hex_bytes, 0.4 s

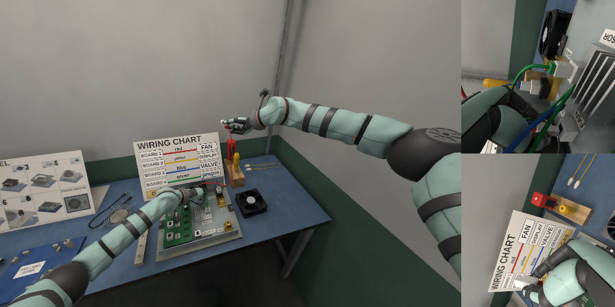R -18 233 521, -97 0 22, 10 90 42, 1, tips 13 28 104, 14 46 106, 6 38 53. L -150 581 490, -6 82 57, -89 22 -41, 0, tips 9 -30 103, 14 -48 105, 6 -38 52. Base. Camera 642, 0 57 82, 100 0 0

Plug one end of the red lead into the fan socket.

800800800800800800FFF8008008008008008008008008007F77FF7F380181F701FFF800800800800800800800800800800800800
